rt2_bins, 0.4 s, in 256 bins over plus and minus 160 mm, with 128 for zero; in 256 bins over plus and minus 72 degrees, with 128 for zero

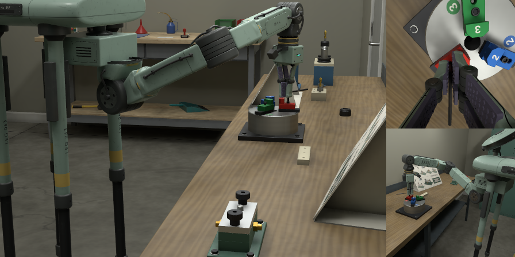R 638 322 142, 0 0 -100, -92 39 0, 4. Base. Camera 1251 -1548 492, -44 87 -23, 89 45 -1

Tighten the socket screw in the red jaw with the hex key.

0 125 132 128 128 128 37 255 128 128 128
